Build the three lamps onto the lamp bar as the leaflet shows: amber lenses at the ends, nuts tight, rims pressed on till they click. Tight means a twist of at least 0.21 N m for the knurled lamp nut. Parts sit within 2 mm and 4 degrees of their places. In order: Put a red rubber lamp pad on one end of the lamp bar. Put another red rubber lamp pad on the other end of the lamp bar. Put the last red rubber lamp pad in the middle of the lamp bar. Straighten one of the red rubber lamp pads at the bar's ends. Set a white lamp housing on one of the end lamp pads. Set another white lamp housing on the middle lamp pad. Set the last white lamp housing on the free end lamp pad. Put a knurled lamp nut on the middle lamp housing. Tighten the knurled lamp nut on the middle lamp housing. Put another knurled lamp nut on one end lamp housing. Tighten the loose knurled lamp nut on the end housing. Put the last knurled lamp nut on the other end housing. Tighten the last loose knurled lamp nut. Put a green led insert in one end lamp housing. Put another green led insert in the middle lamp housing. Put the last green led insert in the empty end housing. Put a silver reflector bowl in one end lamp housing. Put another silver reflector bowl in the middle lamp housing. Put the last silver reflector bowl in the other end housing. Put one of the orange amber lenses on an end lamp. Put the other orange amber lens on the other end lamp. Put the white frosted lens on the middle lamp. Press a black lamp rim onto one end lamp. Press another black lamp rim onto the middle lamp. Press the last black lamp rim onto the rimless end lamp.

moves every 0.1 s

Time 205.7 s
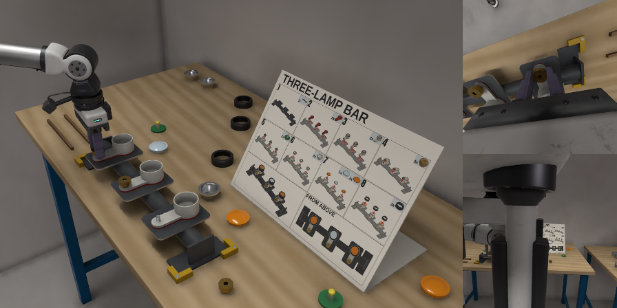C533 R419659499500600500455500590026e330586485

R500500500500532500500
R500500500500511500500
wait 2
R500500500500500500515
R500500500500500500510
hold
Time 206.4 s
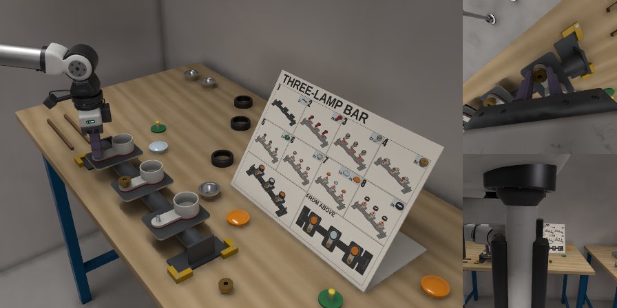C533 R419659499500600500473500596026e330587485

hold
hold
hold
R500500500500488500500
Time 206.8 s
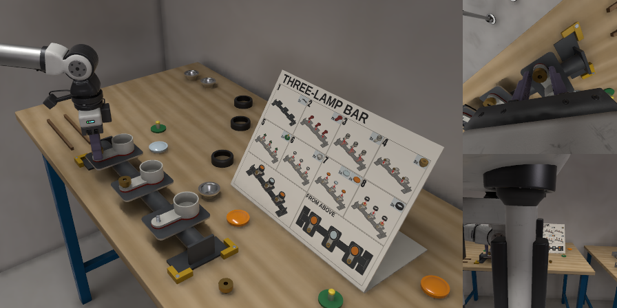C533 R419659499500600500473500596036e330587485

R500500500500466500500
R500500500500451500500
R500500500500446500500
R500500500500445500500e500499500
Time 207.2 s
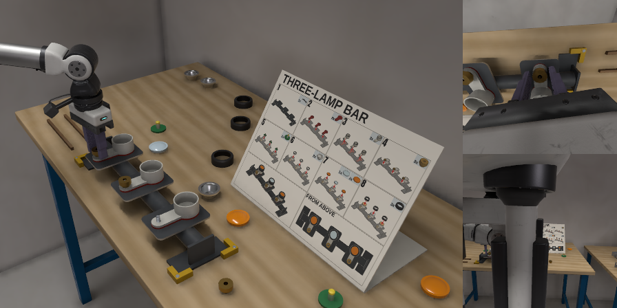C533 R419659499500600501421500561036e330586485

R500500500499445500500
R500500500499445500500
R499500500500446501500
R500500500500446500500
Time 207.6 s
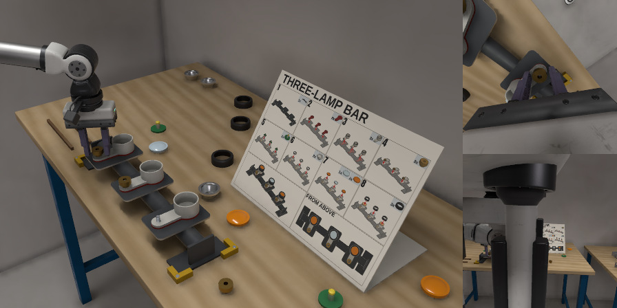C533 R418659499500600500401500483036e331584485

R500500500500445500500
R500500500499445500500
R500500500499446500500e501500500
R500500500500446500500
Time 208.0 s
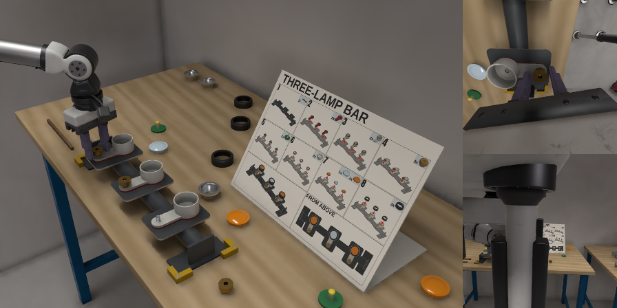C533 R419659499500600500445500417036e331583485

R500500500500445500500
R500500500500445500500
R500500500499445500500
R500499500499446500500
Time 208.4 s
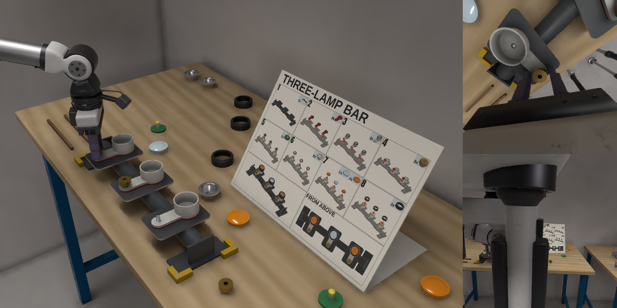C533 R419659499500600500524500403036e331581484

R500499500500446501500
R500500499500445501500e501495500
R500501499500445500500
R500500500500445500500
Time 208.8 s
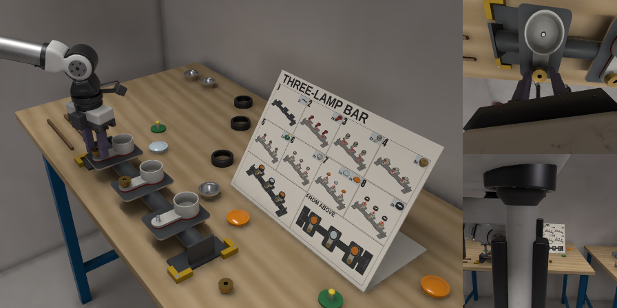C533 R419659499500600500588500452036e332578484

R500500500500446500500
R500500500500446500500
R500500500499445500500
R500500501499445500500
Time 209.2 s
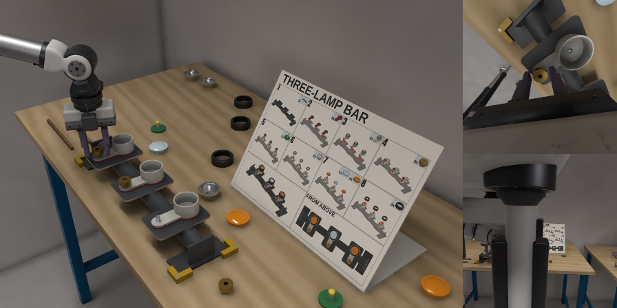C533 R419659499500600500595500531036e333575484

R500500501500445501500e502494500
R500500500500446501500
R500500499500446500500
R500500500500457500464
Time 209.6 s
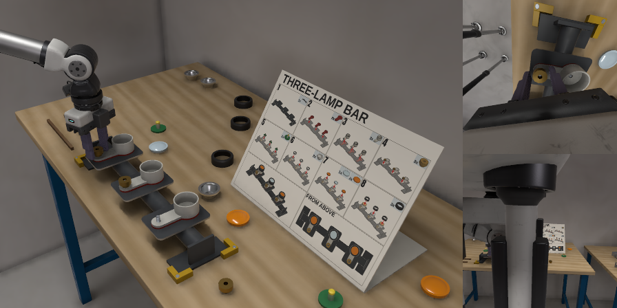C533 R419659499500600501542499591036e334571483

R500500500499479500500
hold
R500500500500500500500
hold
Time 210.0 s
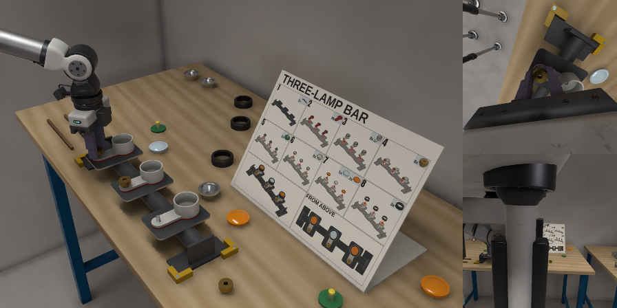C533 R419659499500600500524500597027e334570483

hold
R500500500500513500500
R500500500501534500500
R500500500501549500500
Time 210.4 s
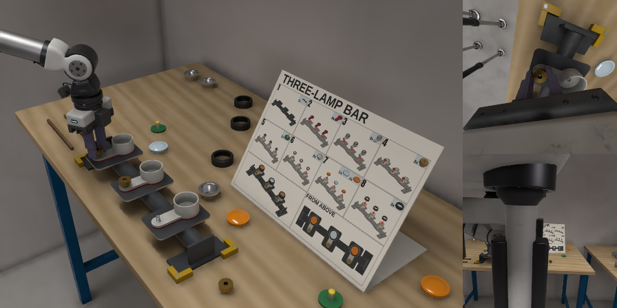C533 R419659499500600500547500589026e334571483

R500500500500554499500
R500500500500555499500
R500500500501555499500
R500500500501555499500e496511500
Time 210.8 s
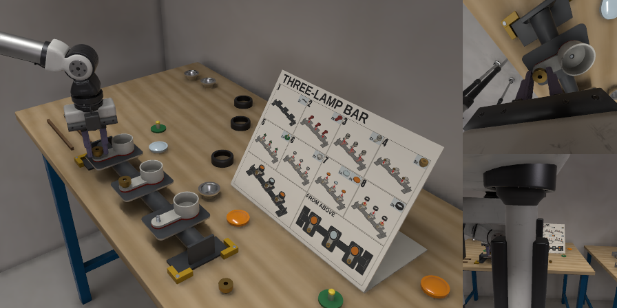C533 R419659499500600500596500526026e333575484

R500500500500554499500
R500500500500554499500
R500500500500555499500
R500500500500555499500
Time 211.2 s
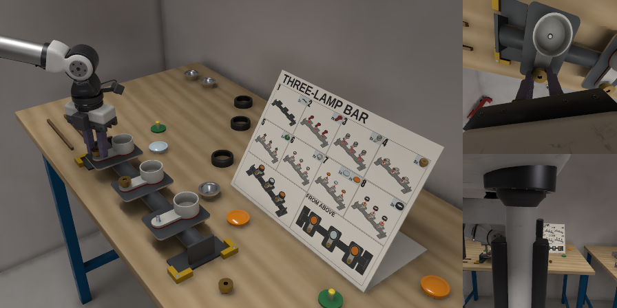C533 R419659499499600500585500447026e332578484

R500500500500555499500
R500500500500555499500
R500500500500554499500
R500500500500554499500
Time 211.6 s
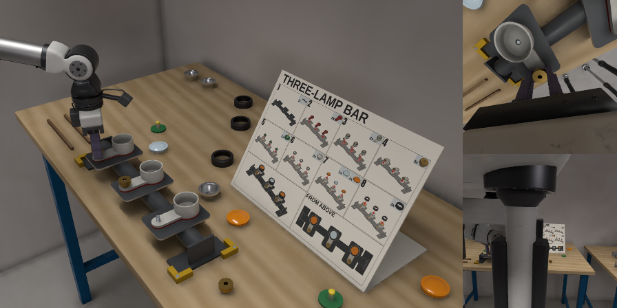C533 R419659499500600500519500402026e332581484

R500500500500555499500
R500500500500555499500
R500500500500555500500
R500500500500555500500
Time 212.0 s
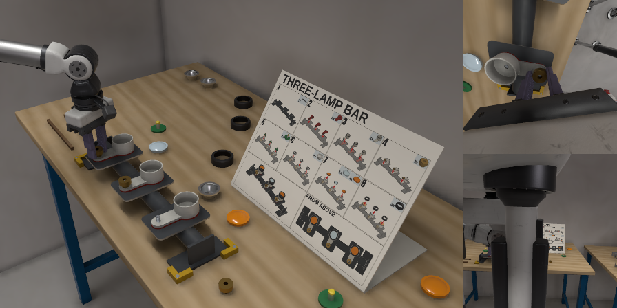C533 R419659499500600500441500419026e331583485

R500500500500555499500
R500500500500554500500
R500500500501554500500
R500500500501555499500
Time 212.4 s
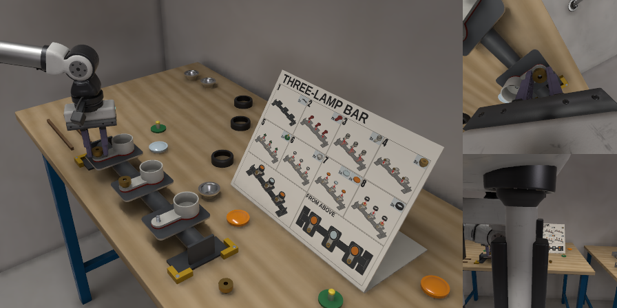C533 R419659499500600500401500488026e331585485

R500500500500555499500
R500500500500555499500
R500500500500555499500
R500500500500555499500
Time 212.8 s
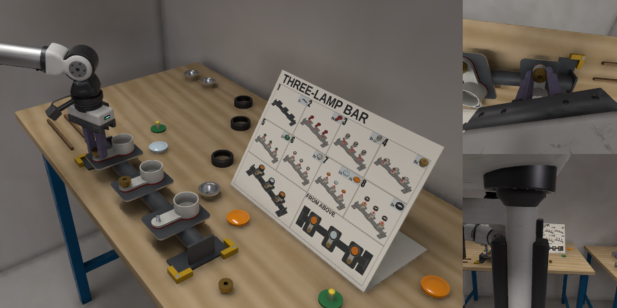C533 R419659499500600500424500565026e330586485

R500500500500555499500
R500500500500542499500
R500500500500520500500
hold
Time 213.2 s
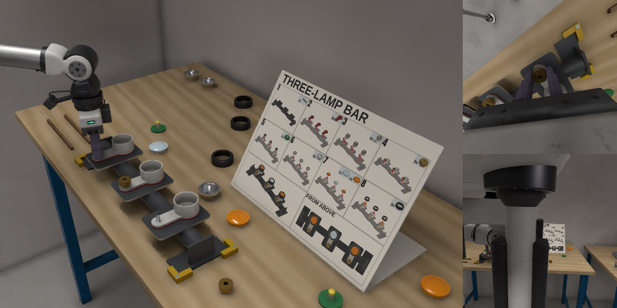C533 R419659499500600500473500596026e330587485

hold
R500500500500500500514
R500500500500500500510
hold
hold
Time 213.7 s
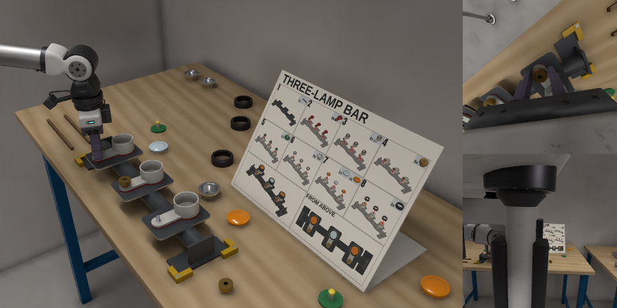C533 R419659499500600500473500596040e330587485

hold
hold
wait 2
R500500500500500500506
hold
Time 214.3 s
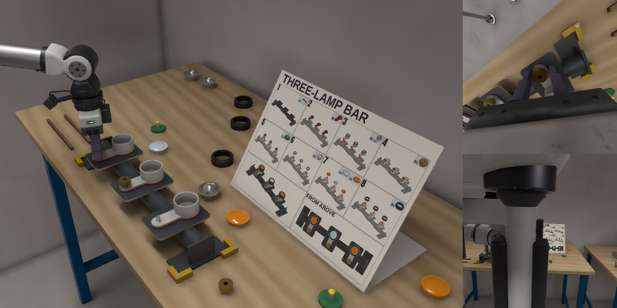C533 R419659499500600500473500596036e330587485

R500500500500496500500
R500500500500477500500e499502500
R500500500500457500500
R500500500500448500500
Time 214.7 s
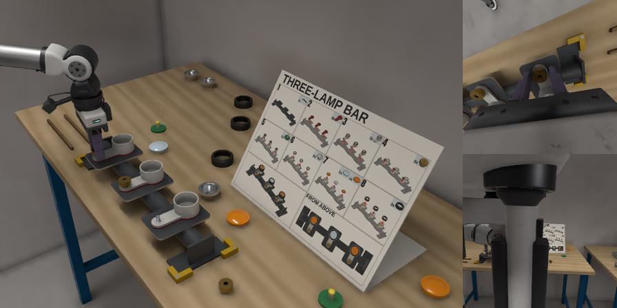C533 R419659499500600501443500582036e330587485

R500500500499446500500
R500500500499445500500
R500500500500445500500
R500500500500445501500e502498501
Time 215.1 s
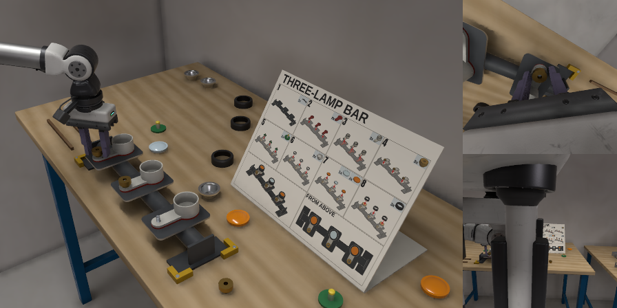C533 R419659499500600500401500514036e330585485

R500500500499445500500
R500500500500446500500
R500500500500446500500
R500500500500445500500
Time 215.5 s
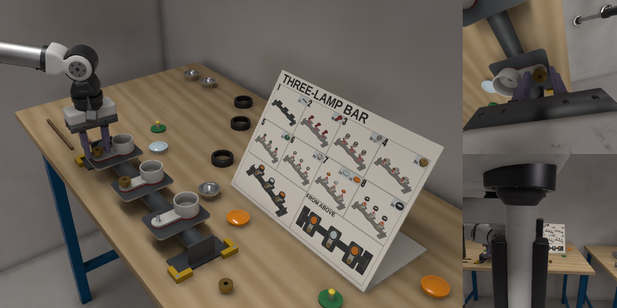C533 R419659499500600500422500437036e331584485

R499500500499445500500
R500500500499446500500
R500500500500446500500e502498500
R500500500500445500500
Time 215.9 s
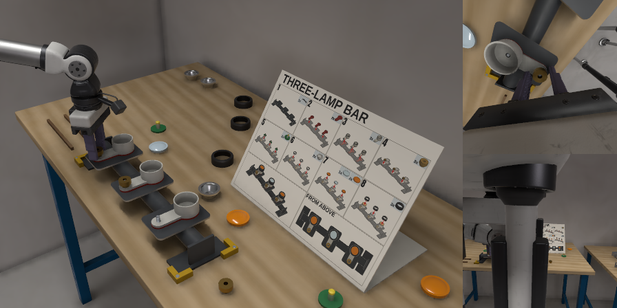C533 R418659499500600500493500400036e331582484

R500500500500445500500
R500500500499445500500
R500500500499446500500
R500500500500446501500
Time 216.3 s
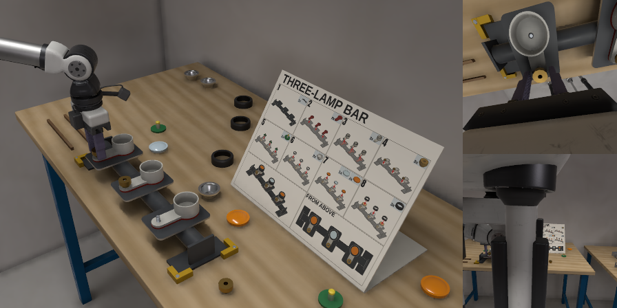C533 R418659499501600500568499427036e331580484

R500500499500445501500e502495500
R500500499500445500500
R500500500500445500500
R500499500499446500500
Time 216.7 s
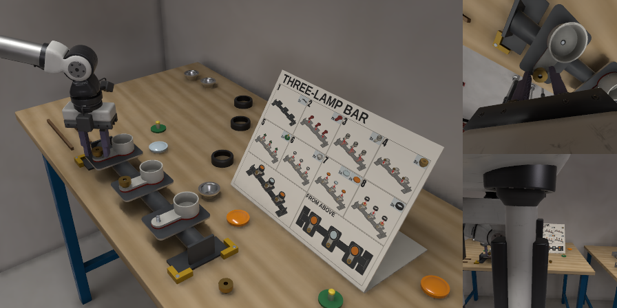C533 R418659499500600500600500501036e332577484

R500500500499446500500
R500500501500445501500e502494500
R500500500500445501500
R500500500500445500500
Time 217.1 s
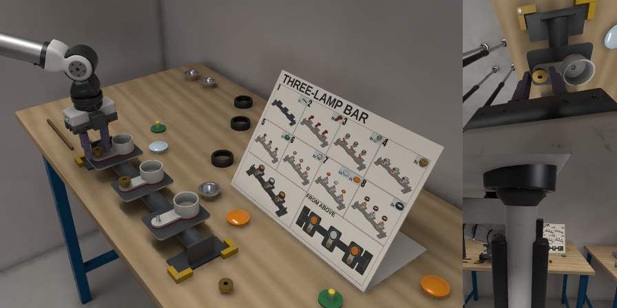C533 R419659499500600500567500574036e333574484

R500500500500449500464
R500500500500469500500
R500500500500489500500
hold
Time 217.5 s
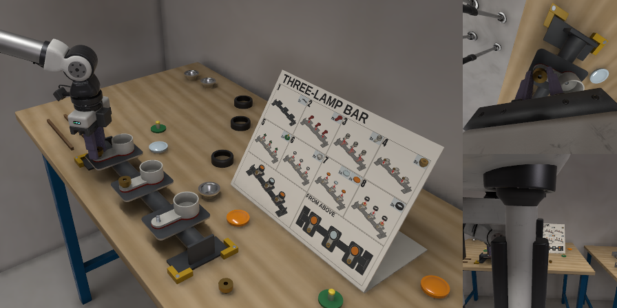C533 R419659499500600501525499597027e334571483

hold
hold
R500500500499504500500
R500500500500523500500
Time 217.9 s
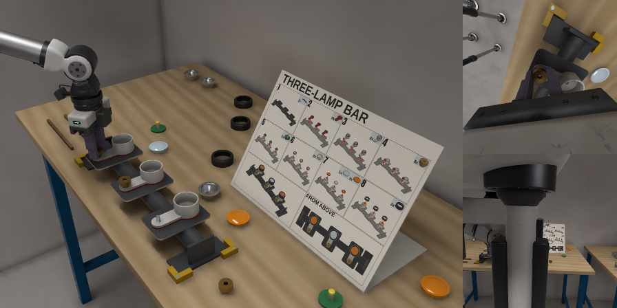C533 R419659499500600501531499595026e334571483

R500500500500543500500
R500500500500553500500
R500500500500555500500
R500500500500555500500
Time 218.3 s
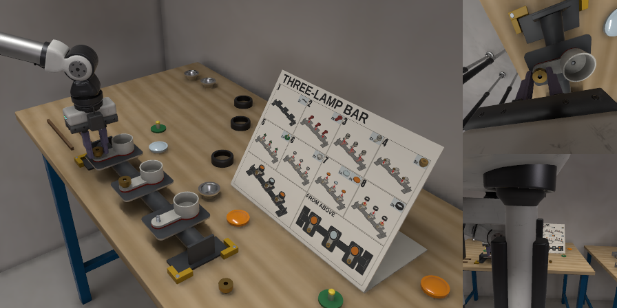C533 R419659499500600500589500545026e333574484

R500500500500554500500e495510501
R500500500500554499500
R500500500500555499500
R500500500500555499500
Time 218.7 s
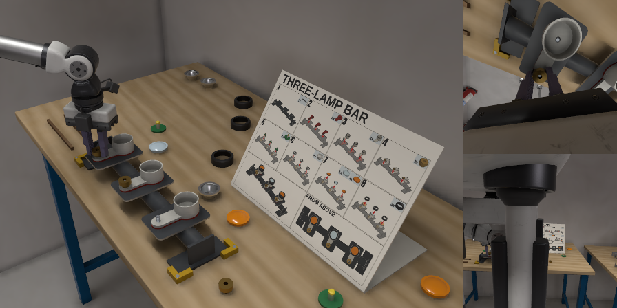C533 R419659499499600500594500466026e332578484

R500500500500555499500
R500500500500555499500
R500500500500554499500
R500500500500554499500
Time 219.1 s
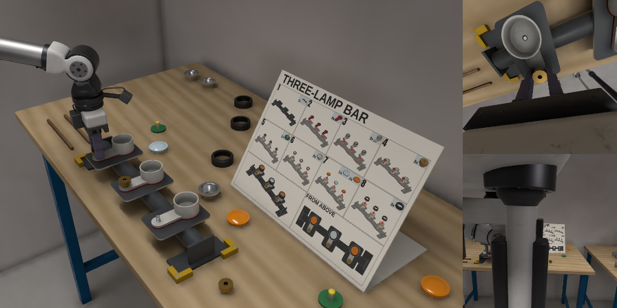C533 R419659499499600500539500408026e332580485

R500500500500555499500
R500500500500555499500
R500500500500555499500
R500500500500555499500
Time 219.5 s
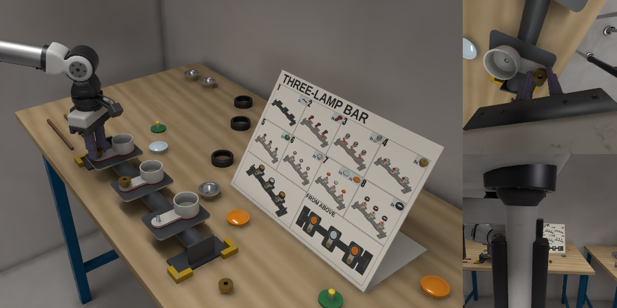C533 R419659499500600500458500409026e331582485

R500500500500554499500
R500500500500554500500
R500500500500555500500
R500500500500555499500
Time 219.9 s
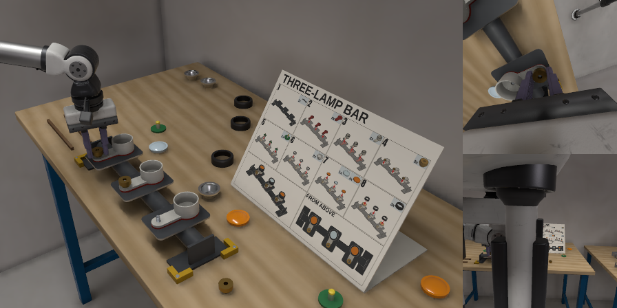C533 R419659499500600500405500468026e331584485

R500500500501555499500
R500500500501555499500e499508500
R500500500500555499500
R500500500500554499500
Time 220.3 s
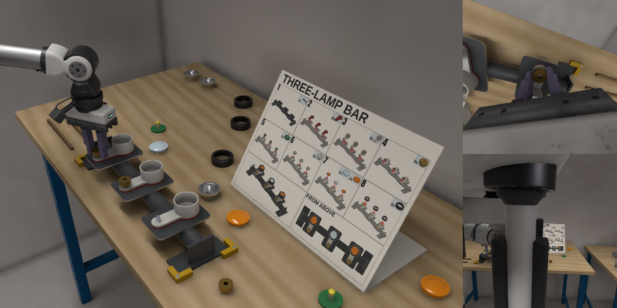C533 R419659499500600500412500548026e330586485

R500500500500554499500
R500500500500555499500
R500500500500551499500
R500500500500532499500
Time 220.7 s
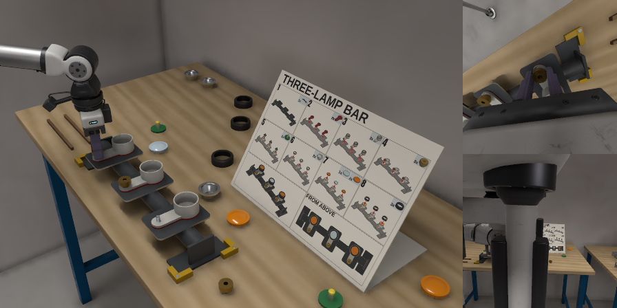C533 R419659499500600500469500595026e330587485

hold
R500500500500502500500
hold
R500500500500500500514
R500500500500500500510
hold
